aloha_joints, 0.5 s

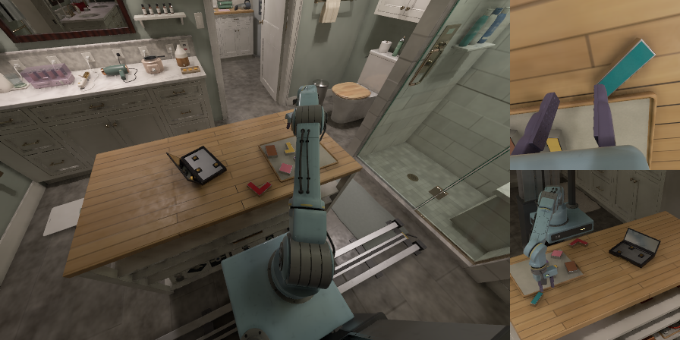R joints 28 64 -12 45 -2 75 118, 687 -373 53, 19 1 -98, 2 -100 -1, 44. Torso joints 510. Camera 11 155 633, 60 -24 -77, -38 -93 0
[0.495, 1.115, -0.209, 0.785, -0.033, 1.314, 2.054, 0.61, 0.510]

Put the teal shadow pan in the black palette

[0.415, 1.096, -0.387, 0.874, 0.079, 1.147, 2.756, 0.61, 0.510]
